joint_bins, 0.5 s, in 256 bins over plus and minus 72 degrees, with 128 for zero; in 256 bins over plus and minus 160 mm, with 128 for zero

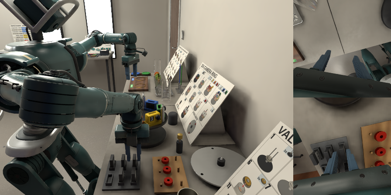R joints 104 50 -122 120 -93 67 -21, 378 -205 51, 0 0 -100, 100 0 0, 24. L joints 134 76 -125 124 -77 92 14, 349 330 197, 0 0 -100, -51 -86 0, 62. Torso joints 410. Base. Camera 424 -774 505, 1 93 -37, 100 -2 -2

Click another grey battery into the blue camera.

128 128 128 128 128 128 128 0 128 128 128 128 128 128 128 144 128 128 128 128
